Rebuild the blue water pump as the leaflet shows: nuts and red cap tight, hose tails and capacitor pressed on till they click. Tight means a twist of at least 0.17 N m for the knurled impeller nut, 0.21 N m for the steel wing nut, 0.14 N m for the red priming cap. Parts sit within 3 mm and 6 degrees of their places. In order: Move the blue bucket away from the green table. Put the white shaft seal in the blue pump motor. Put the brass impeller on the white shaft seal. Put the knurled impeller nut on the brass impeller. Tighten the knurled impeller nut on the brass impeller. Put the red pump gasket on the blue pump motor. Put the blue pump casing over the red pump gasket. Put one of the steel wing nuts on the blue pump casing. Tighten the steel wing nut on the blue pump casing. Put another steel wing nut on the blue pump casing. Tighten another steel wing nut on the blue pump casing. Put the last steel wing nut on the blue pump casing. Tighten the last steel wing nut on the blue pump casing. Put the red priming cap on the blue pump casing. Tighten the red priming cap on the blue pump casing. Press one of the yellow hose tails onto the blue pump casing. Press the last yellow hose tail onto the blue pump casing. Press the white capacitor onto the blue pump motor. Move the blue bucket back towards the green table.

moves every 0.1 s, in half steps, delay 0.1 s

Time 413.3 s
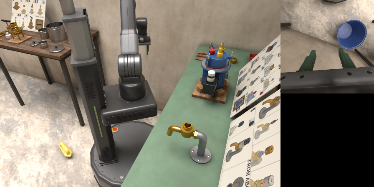C538 R490694614495600500400495493057e478559562

R437612549498490506500
R440614547498494506500
R445618543500496506500
R451620540
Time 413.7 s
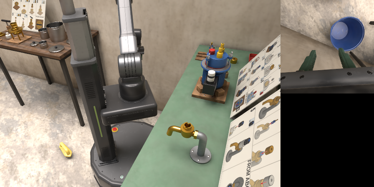C538 R477718625492600498401491488057e471580579

R457624534501500504500
R463628530501500504500
R471632524503500505500
R477632520
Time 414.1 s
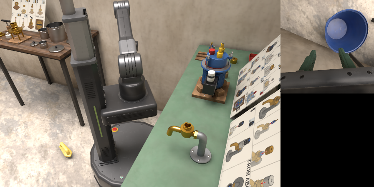C538 R469745632489599498401489488057e466604590

R484634511501500504500
R488632504501500504500
R494622498
R497606495
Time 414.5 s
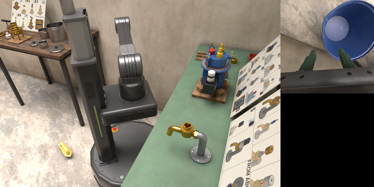C538 R466772634487599498402487488057e464630595

R501586496
R503568497
R503548497
R503532499
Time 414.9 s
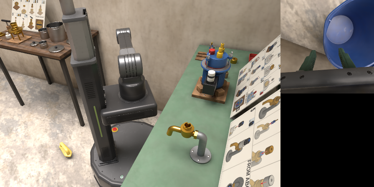C538 R466788633487599498402486488057e464646595

R502514501
R501504498
hold
hold
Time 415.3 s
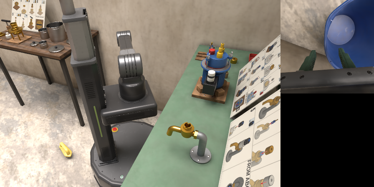C538 R467790633487599498402487488057e464648595

hold
hold
R501498498
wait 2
R503516499
R503534497
R499546496
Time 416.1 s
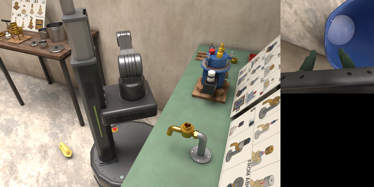C538 R467793633487599498402487488057e465651595

R494550498
R492552499
R492550499
R494542498
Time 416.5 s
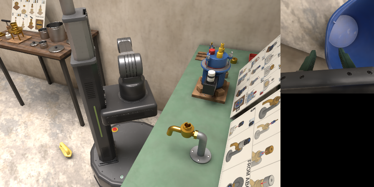C538 R466804633487599498402487488057e464664593

R496530499
R498514499
R500504500
hold
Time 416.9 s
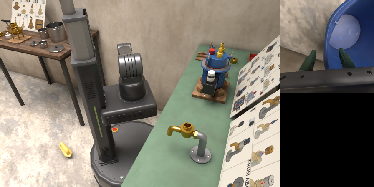C538 R465809632487599498402487488057e463668591

R500498500500500500460
R500498500500500500460
R500498500500500500460
R501498498500500500460
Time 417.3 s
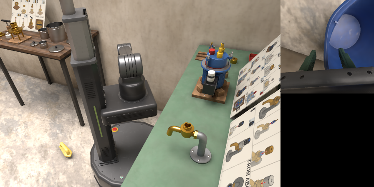C538 R465809632487599498402487488038e463669591

R501498498500500500473
hold
R500500500
hold
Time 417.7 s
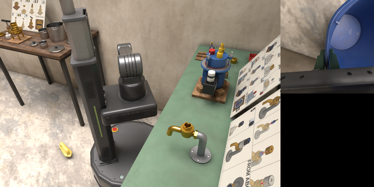C538 R465809632487599498402487488010e464668591

hold
hold
R497486501500500506500
R496468501500500513500
R500448500499500515500
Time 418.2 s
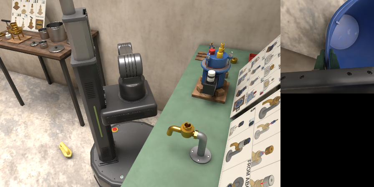C538 R464807632482598498402482488010e465666592

R506434496497500514500
R523432489
R545440479
R559458469
